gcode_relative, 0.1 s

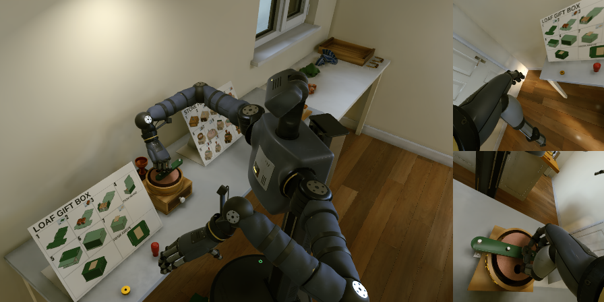R 412 -307 956, -1 -3 -100, -34 94 -2, 10, tips 17 29 107, 18 63 108, 6 45 65, -10 41 57, -22 41 52. L 455 284 1138, 0 0 -100, -98 18 0, 96, tips 15 28 114, 21 -121 114, 4 -122 115, -13 -122 112, -29 -118 91. Base. Camera 614 837 1954, -31 -73 -61, -94 34 7

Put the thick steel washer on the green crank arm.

T1 G91 G1 X-0.2 Y0.6 Z-2.8 A0.0 B0.0 C0.0 S0.0
